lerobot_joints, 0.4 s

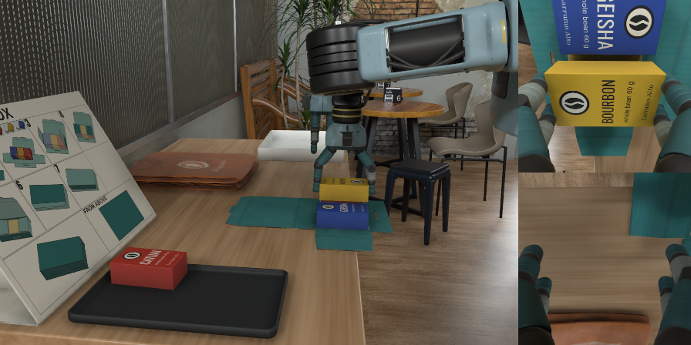R joints 91 58 -99 99 -91 82 119, 488 -280 107, 0 0 -100, -21 98 0, 112, tips 19 -67 131, 19 66 131, -19 66 131, -19 -66 131. L joints 82 6 -97 92 -98 83 99, 389 -65 66, 0 0 -100, 98 21 0, 96, tips 19 56 132, 19 -56 133, -19 -56 132, -19 57 133. Torso joints 704. Base. Camera 206 927 354, 34 -90 -25, -94 -35 -1
{"right_j1.pos": 91.4, "right_j2.pos": 58.0, "right_j3.pos": -99.2, "right_j4.pos": 98.9, "right_j5.pos": -90.7, "right_j6.pos": 81.9, "right_j7.pos": 119.0, "right_grip.pos": 100, "right_thumb_x.pos": 18.9, "right_thumb_y.pos": -66.5, "right_thumb_z.pos": 131.4, "right_index_x.pos": 18.6, "right_index_y.pos": 66.0, "right_index_z.pos": 131.0, "right_middle_x.pos": -18.6, "right_middle_y.pos": 66.3, "right_middle_z.pos": 131.1, "right_ring_x.pos": -18.6, "right_ring_y.pos": -65.8, "right_ring_z.pos": 130.9, "left_j1.pos": 82.2, "left_j2.pos": 5.7, "left_j3.pos": -97.1, "left_j4.pos": 91.8, "left_j5.pos": -98.3, "left_j6.pos": 82.6, "left_j7.pos": 99.3, "left_grip.pos": 86, "left_thumb_x.pos": 18.6, "left_thumb_y.pos": 56.4, "left_thumb_z.pos": 132.0, "left_index_x.pos": 18.6, "left_index_y.pos": -56.2, "left_index_z.pos": 132.7, "left_middle_x.pos": -18.6, "left_middle_y.pos": -55.9, "left_middle_z.pos": 132.4, "left_ring_x.pos": -18.6, "left_ring_y.pos": 56.9, "left_ring_z.pos": 132.9, "t1.pos": 704.3, "forward.pos": 0.0, "left.pos": 0.0, "turn_left.pos": 0.0}

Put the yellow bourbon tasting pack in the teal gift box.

{"right_j1.pos": 91.4, "right_j2.pos": 58.0, "right_j3.pos": -99.2, "right_j4.pos": 98.9, "right_j5.pos": -90.7, "right_j6.pos": 81.9, "right_j7.pos": 119.0, "right_grip.pos": 100, "right_thumb_x.pos": 18.6, "right_thumb_y.pos": -65.8, "right_thumb_z.pos": 131.2, "right_index_x.pos": 18.6, "right_index_y.pos": 65.9, "right_index_z.pos": 131.5, "right_middle_x.pos": -18.6, "right_middle_y.pos": 66.4, "right_middle_z.pos": 131.1, "right_ring_x.pos": -18.6, "right_ring_y.pos": -65.7, "right_ring_z.pos": 130.5, "left_j1.pos": 79.1, "left_j2.pos": 5.3, "left_j3.pos": -99.9, "left_j4.pos": 90.0, "left_j5.pos": -101.4, "left_j6.pos": 79.3, "left_j7.pos": 98.8, "left_grip.pos": 73, "left_thumb_x.pos": 18.6, "left_thumb_y.pos": 45.1, "left_thumb_z.pos": 133.9, "left_index_x.pos": 18.6, "left_index_y.pos": -38.8, "left_index_z.pos": 134.8, "left_middle_x.pos": -18.6, "left_middle_y.pos": -38.8, "left_middle_z.pos": 134.9, "left_ring_x.pos": -18.6, "left_ring_y.pos": 40.0, "left_ring_z.pos": 135.3, "t1.pos": 704.3, "forward.pos": 0.0, "left.pos": 0.0, "turn_left.pos": 0.0}
